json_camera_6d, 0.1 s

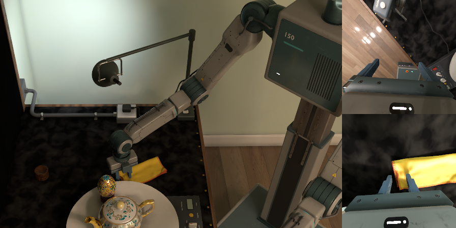R -190 252 1937, -2 72 70, 90 -30 33, 39. L 211 536 1355, -5 72 69, -75 -48 45, 110. Camera 1543, 6 -73 -69
{"right": {"position": [-0.190, 0.252, 1.937], "rotation": [-0.445, -0.631, 0.636, 0.896, -0.300, 0.329], "gripper": 0.039}, "left": {"position": [0.211, 0.536, 1.355], "rotation": [-0.658, 0.493, -0.570, -0.751, -0.482, 0.451], "gripper": 0.110}}

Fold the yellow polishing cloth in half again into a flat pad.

{"right": {"position": [-0.190, 0.259, 1.944], "rotation": [-0.445, -0.631, 0.635, 0.895, -0.301, 0.328], "gripper": 0.039}, "left": {"position": [0.211, 0.536, 1.355], "rotation": [-0.658, 0.491, -0.571, -0.751, -0.482, 0.451], "gripper": 0.110}}
